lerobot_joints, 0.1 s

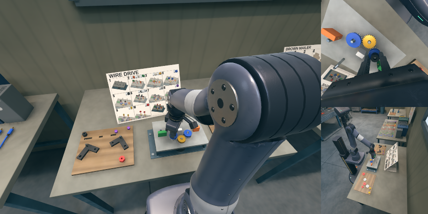R joints -2 15 112 0 53 127, 374 13 116, 0 0 -100, -82 58 0, 29. Torso joints 500. Base. Head -10 46. Camera 20 140 677, 69 -12 -72, -17 -99 0
{"j1.pos": -2.2, "j2.pos": 14.6, "j3.pos": 112.2, "j4.pos": 0.1, "j5.pos": 53.2, "j6.pos": 127.3, "grip.pos": 26, "t1.pos": 499.9, "forward.pos": 0.0, "left.pos": 0.0, "turn_left.pos": 0.0, "pan.pos": -9.7, "tilt.pos": 45.9}

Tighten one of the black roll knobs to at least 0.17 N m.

{"j1.pos": -2.4, "j2.pos": 14.6, "j3.pos": 112.3, "j4.pos": 0.1, "j5.pos": 53.2, "j6.pos": 102.0, "grip.pos": 26, "t1.pos": 499.9, "forward.pos": 0.0, "left.pos": 0.0, "turn_left.pos": 0.0, "pan.pos": -9.8, "tilt.pos": 45.9}
